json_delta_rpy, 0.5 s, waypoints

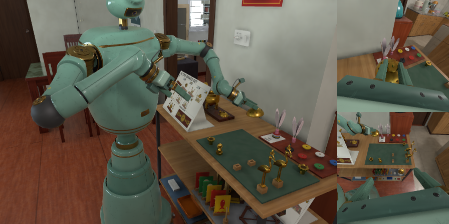R 410 -107 416, 38 62 -69, 92 -35 19, 110. L 523 454 209, 79 41 -46, 46 -89 -1, 27. Base. Camera 882 -779 720, -55 73 -41, 80 60 -1

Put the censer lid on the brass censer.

{"right": {"position": {"x": -0.3, "y": 0.0, "z": 0.2}, "rotation": {"roll": 0.0, "pitch": 0.1, "yaw": 0.0}}, "left": {"position": {"x": -107.2, "y": 91.8, "z": 52.3}, "rotation": {"roll": 1.3, "pitch": -3.4, "yaw": 32.6}, "grip": 0.00}}
